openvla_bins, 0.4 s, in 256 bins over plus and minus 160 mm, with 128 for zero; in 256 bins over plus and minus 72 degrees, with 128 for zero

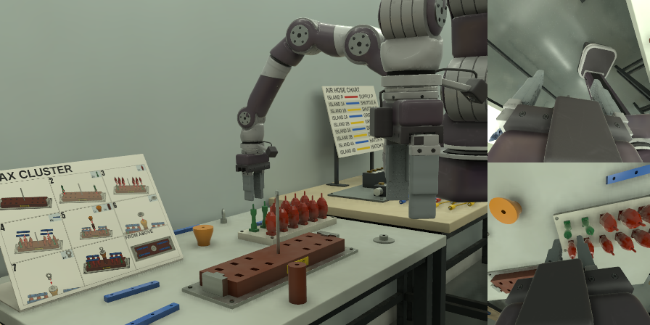R 30 94 1481, 4 99 12, 68 -12 72, 31. L 205 45 638, 2 99 13, 3 -13 99, 94. Base. Camera 1222, -3 -99 -12

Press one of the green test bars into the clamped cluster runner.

128 174 133 128 128 129 85 128 128 128 128 128 128 255 128 128 128
